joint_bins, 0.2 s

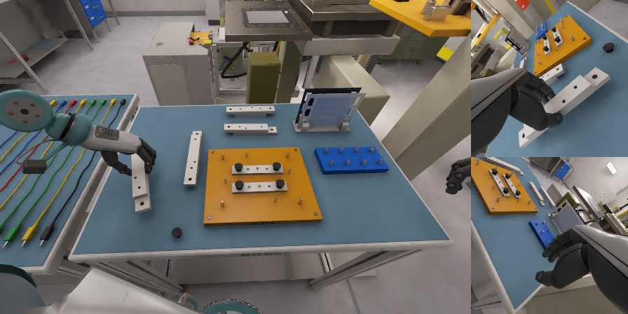R joints 95 85 -78 118 102 -58 -14, 451 -321 137, 3 3 -100, 71 71 4, 29, tips 15 25 124, 23 68 125, 6 69 125. L joints 61 102 -66 128 110 -41 -38, 362 343 56, 1 -2 -100, -60 80 -2, 25, tips 15 -27 124, 24 -67 125, 6 -67 125. Torso joints 256. Base. Head 18 50. Camera 162 24 446, 61 20 -77, 31 -95 0

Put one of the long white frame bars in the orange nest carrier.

128 128 128 128 128 128 128 78 128 128 128 128 128 128 128 128 128 134 108 141 116 141 96 105 26 128 128 128 128 128 128 128 128 128 128 128 128 128 128 128
